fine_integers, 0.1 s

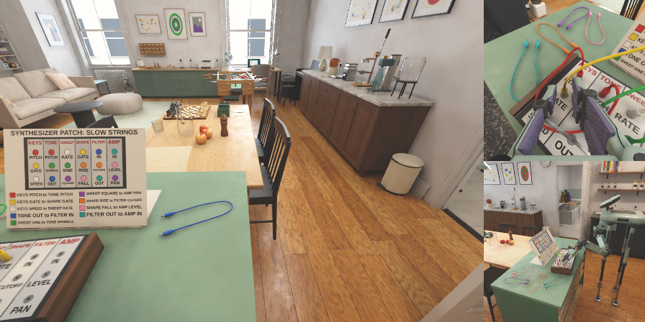R 454 680 104, 53 55 -65, 72 -69 0, 24. Base. Head -1 31. Camera 246 -2 490, 86 -2 -52, -2 -100 0
45430,68037,10372,-23838,-10162,-10966,2397,0,0,0,-230,5410

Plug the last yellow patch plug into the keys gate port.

44085,66067,14272,-24346,-10118,-10469,2376,-6,19,0,-230,5410
